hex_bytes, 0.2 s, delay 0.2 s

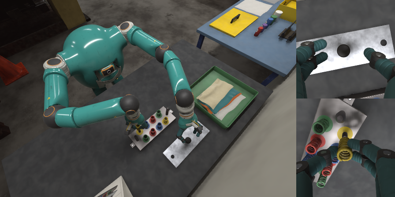R -90 665 236, 0 100 0, -95 0 31, 16, tips 0 -20 145, 12 11 146, -12 15 146. L 168 672 181, 22 89 -40, -88 0 -47, 59, tips 0 38 145, 12 -38 147, -12 -37 146. Base. Camera 777, -5 86 52, 100 5 0

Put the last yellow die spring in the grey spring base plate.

8017FD82D800800800FF28008008008008008008008008007ED80981E800800800878800800800800800800800800800800800800
